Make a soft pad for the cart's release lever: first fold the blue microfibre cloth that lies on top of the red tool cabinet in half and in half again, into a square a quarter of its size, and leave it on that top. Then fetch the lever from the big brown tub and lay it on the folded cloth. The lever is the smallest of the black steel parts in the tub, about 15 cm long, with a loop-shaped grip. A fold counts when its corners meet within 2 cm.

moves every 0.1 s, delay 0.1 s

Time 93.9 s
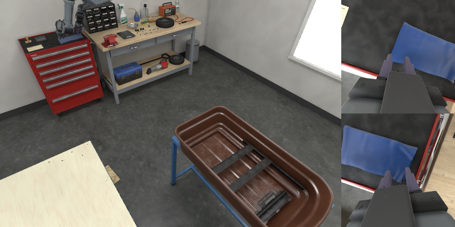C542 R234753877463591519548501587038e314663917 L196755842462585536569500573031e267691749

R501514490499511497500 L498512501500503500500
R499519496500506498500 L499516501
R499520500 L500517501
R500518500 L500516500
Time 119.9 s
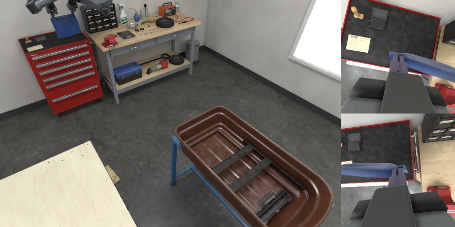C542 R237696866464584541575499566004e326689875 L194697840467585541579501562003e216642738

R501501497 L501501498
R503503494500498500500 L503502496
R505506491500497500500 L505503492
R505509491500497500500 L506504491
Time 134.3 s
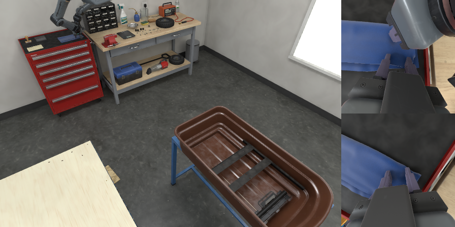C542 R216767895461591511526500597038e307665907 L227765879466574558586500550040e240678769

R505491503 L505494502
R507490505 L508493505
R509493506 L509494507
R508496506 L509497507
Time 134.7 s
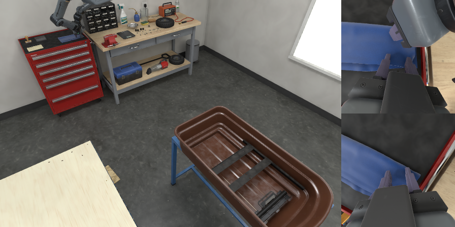C542 R218763896461591511526500597038e310665912 L229763880466574558586500550040e240678769

R505499503 L505499504
hold
R500500500
hold
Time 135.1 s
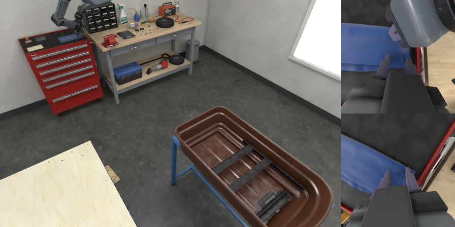C542 R220762898461591511526500597038e312664914 L232763882466574558586500550040e241679770

R500500501
R500500503500498500500 L500500503500499500500
R500501506500497500500 L500501507
R500505507500497500500 L500504507501499500500
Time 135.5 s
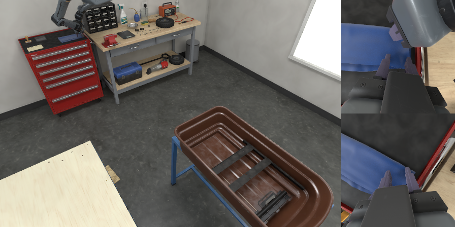C542 R220762899461591510524500597038e312664915 L232763882466574558586500551040e241679771

R499508503 L500506504
R499508500500499500500 L501506501500499500500
R500507500 L500504500
R501504501
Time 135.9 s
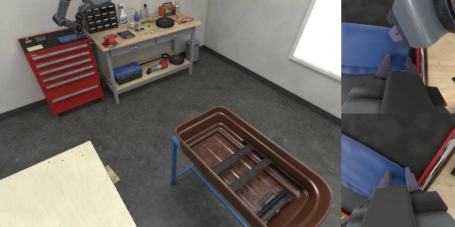C542 R220765900460591509522500598038e312665914 L232765884465574558585500552040e243680774

R501502500
hold
L500501500
hold
R500502500 L500502500
R500503500
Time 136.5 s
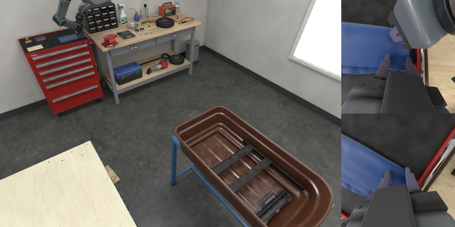C542 R220766900460591509522500598038e312665913 L232765884465574558585500552040e243680774

L501502500
R501503499
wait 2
R501503499500500500493 L500502500499500500490
L500503499
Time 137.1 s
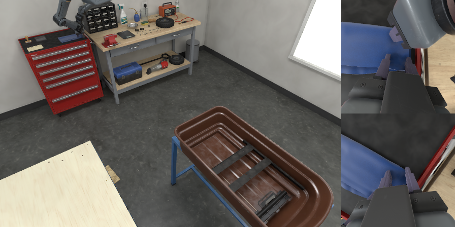C542 R220766900460591509522500598038e311665913 L232765884465574558585500552040e244680774

R501503498499500500490 L499503499500500500490
R501503497499500500490 L498503498500500500490
R500503496500500500490 L497503496500500500490
R500503495500500499490 L496504495499500500490
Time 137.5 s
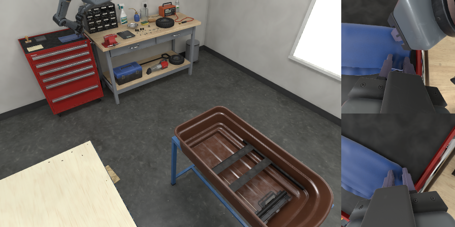C542 R220767900460591509522500598019e312665913 L231765884465573558585500552030e244680774

R500503494500500499491 L495504495499500500490
R500504495500500500493 L496504495499500500490
R501504495 L495504494499500500491
R501503495 L497504495499500500494
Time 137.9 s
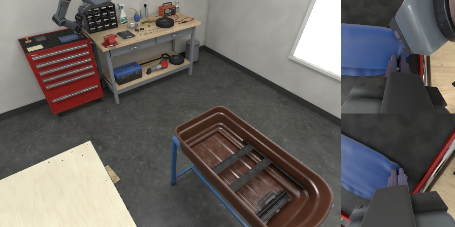C542 R219767899460591510522499597006e311666911 L229765883465573558585499552011e243680773

L497505495499500500495
R501504496
hold
hold
hold
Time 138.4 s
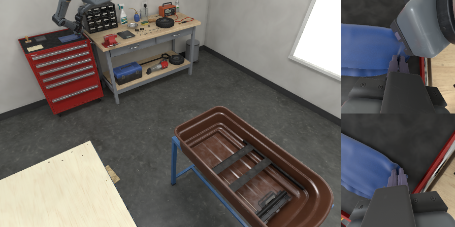C542 R219767898460591510522499597006e311666911 L228765883465573559586499552008e243680772

R501500497 L499500496
R501494496499499500500 L498494495
R500485496498499500495 L499486496
R499476498 L499477497499499500500
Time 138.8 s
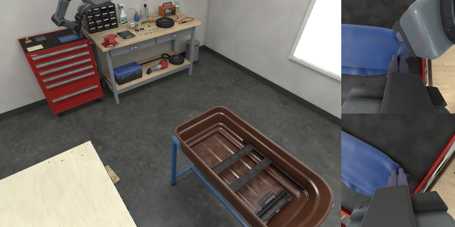C542 R219765897460591509521500598006e311665912 L228764881465574558585500552007e242679771

R500469497 L500469497499500500500
R503466495500501500500 L503464495e487490486
R506463494 L505460495
R507461494500501499500e505489514 L506458495
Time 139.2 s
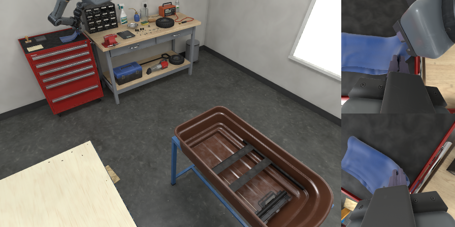C542 R220753895460591508522501598004e314662918 L229751880465574557585500552007e237676765

R508461495e503488513 L508459495499501500500
R509461496500501500500e504490512 L508459495
R513462498 L512459498500501500500
R517464501500502499500 L516461500500502500500
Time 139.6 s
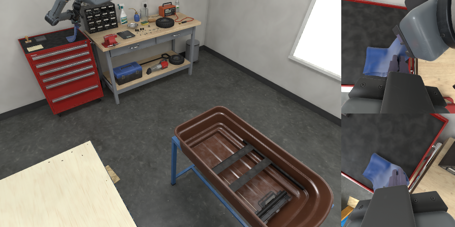C542 R224733893460591509523501597004e317658924 L233730877466575557586501551007e234673759

R519464503 L519461503500502500500e504503503
R521465503500502499500 L520462505
R523471506e509487514 L522469507500501500500
R524479508e511479519 L524478508
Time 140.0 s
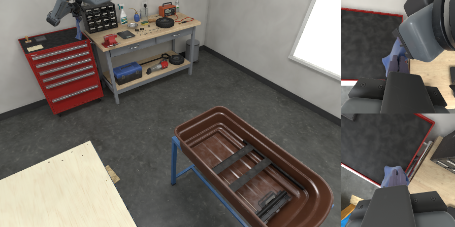C542 R233717894460591510526501597004e321654930 L241713879467574558587501549007e236675760

R525488511e515475522 L524486511
R526494514e521480520 L526493514
R527497515e526490515 L526497515
R525498514e527494513 L524497514
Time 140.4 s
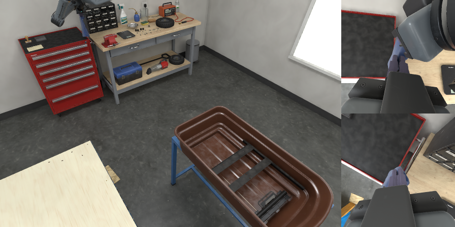C542 R244712900461591510526501597004e327645938 L252708884467574558587501548007e241679768

R519499510 L519498510
R513499507 L513498507
R506499503 L506499503
L502500501500501500500
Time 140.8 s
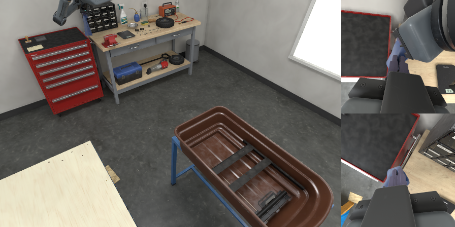C542 R252711904461592510526501597004e337643942 L260707889467574558587501549007e243679775

hold
hold
hold
hold
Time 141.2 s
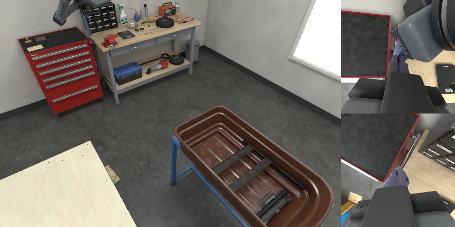C542 R252711904461592510526501597004e337643943 L260707889467574558588501548007e243679776

hold
hold
hold
hold
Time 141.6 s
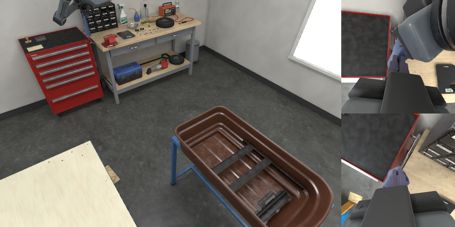C542 R252711904461592510526501597004e337643942 L260707889468574558588501548007e243679776

hold
hold
hold
hold
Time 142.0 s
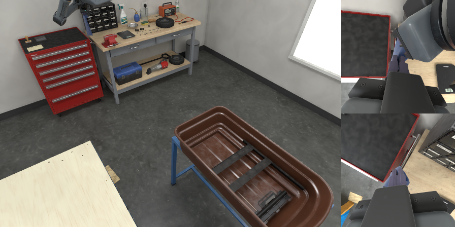C542 R252711904461592510526501597004e337643942 L260707889468574558588501548007e243679776

hold
hold
hold
hold
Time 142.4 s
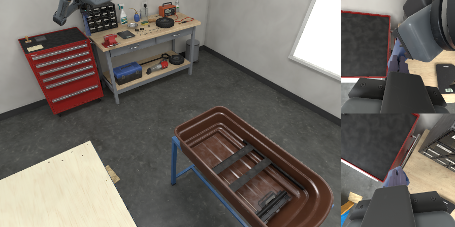C542 R252711904461592510526501597004e337643942 L260707889468574558588501548007e243679776

hold
hold
hold
hold
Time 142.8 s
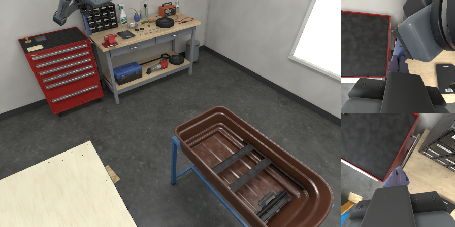C542 R252711904461592510526501597004e337643942 L260707889468574558588501548007e243679776

hold
hold
hold
hold
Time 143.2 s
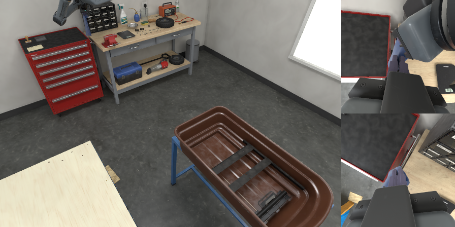C542 R252711904461592510526501597004e337643942 L260707889468574558588501548007e243679776

hold
hold
hold
hold
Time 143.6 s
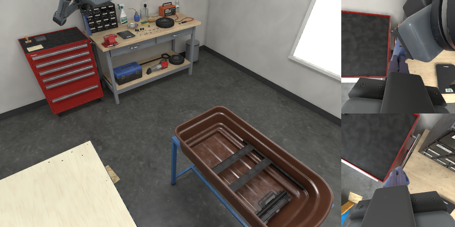C542 R252711904461592510526501597004e337643942 L260707889468574558588501548007e243679776

hold
hold
hold
hold
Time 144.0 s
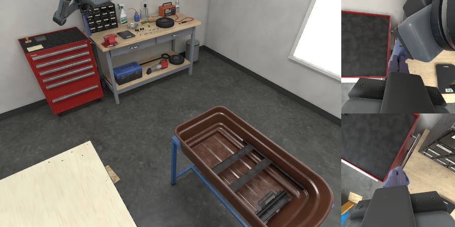C542 R252711904461592510526501597004e337643942 L260707889468574558588501548007e243679776

R500505500500501500500 L501505500
R500510500 L501510499
R500517498 L501516498
R500522498500501501500 L502521498501500500500
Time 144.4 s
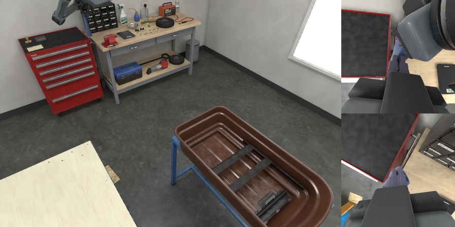C542 R252714904461592510527501596004e337644942 L260710888467574558588501548007e241678776

R498523497 L500523497
R495521495501500501500 L495522494
R487517491 L488517490e486489491
R481513486 L481512486e486489484
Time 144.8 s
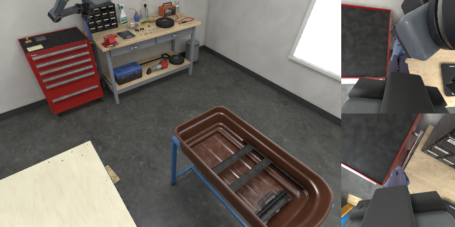C542 R251723902461591511527500596004e338649940 L260719887467574559588500548007e234672776

R475509484 L476509484e487491479
R474508483 L475509483e488491477
R474509483 L474509483
R475511484 L475511483
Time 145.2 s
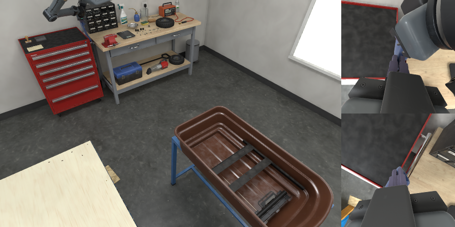C542 R241728896461591511527500596004e328653934 L250723880467574559588500548007e228668768

R476512484 L476513483
R476513484e476504483 L475513484
R476515485 L476515484
R477516486 L477517485
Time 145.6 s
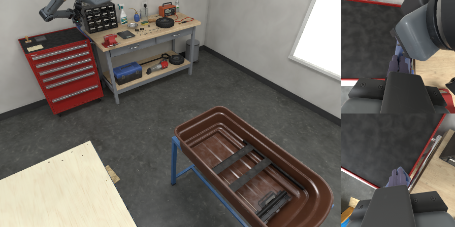C542 R229734887461591511527500596004e317656926 L237730872467574559588500548007e225664759

R478518485 L478518485e496493487
R478518485 L478518485e496493488
R477517485 L477517485e498495487
R477515485 L478517484e499496487
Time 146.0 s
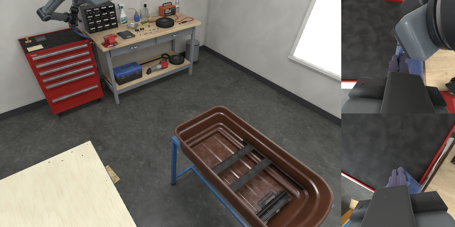C542 R219742880461591511527500596004e308658916 L227738865467574559588500548007e224662753

R477513485 L477515484e498495488
R476512484 L475513484e498494488
R475509484 L475511483e498494488
R474507483 L474510482e498494488
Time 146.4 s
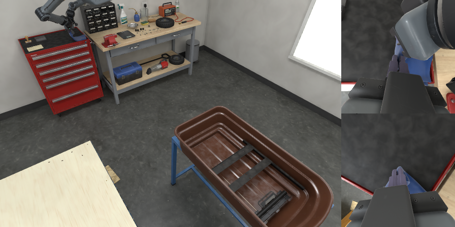C542 R208748873461591511527500596004e299659904 L217744858467574559588500548007e223660748

R474507484 L475509483e499494489
R476506485 L476508484e499494491
R482505488 L482506488
R488504492 L488504492
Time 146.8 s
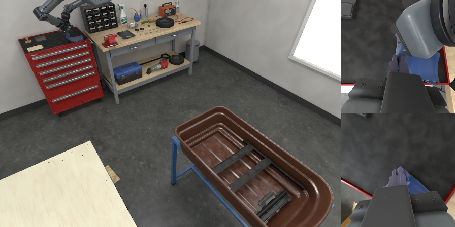C542 R197751866461591511527500596004e290658888 L206748850467574559588500548007e223657743

R494502497 L494502496
R498500499
hold
hold
